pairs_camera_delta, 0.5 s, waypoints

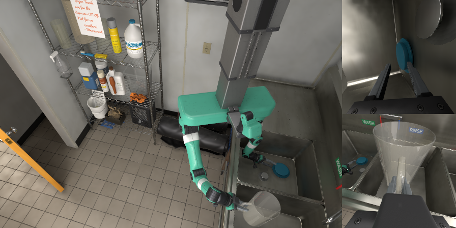R 406 507 1146, 81 44 40, -10 76 -64, 13. L 832 417 1730, 92 40 4, -28 55 79, 44. Base. Camera 2222, 0 -64 -77

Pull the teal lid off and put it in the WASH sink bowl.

R: position x=+0 y=-40 z=-49 rotation rx=-0.1 ry=+0.3 rz=-0.2 grip=-13 | L: position x=+1 y=-40 z=-58 rotation rx=+0.5 ry=+1.5 rz=+0.7
